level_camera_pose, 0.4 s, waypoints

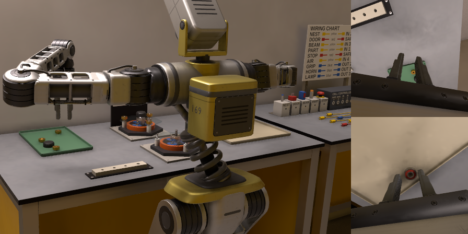R 278 526 2038, 0 100 0, -100 0 -4, 37. L -340 387 1475, 0 100 0, -100 0 -6, 25. Base. Camera 1409, 1 25 97, 100 -4 0
R570631759500600500400500496037 L415597619500600500400500494025 B500500500

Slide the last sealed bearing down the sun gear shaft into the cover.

R569634760
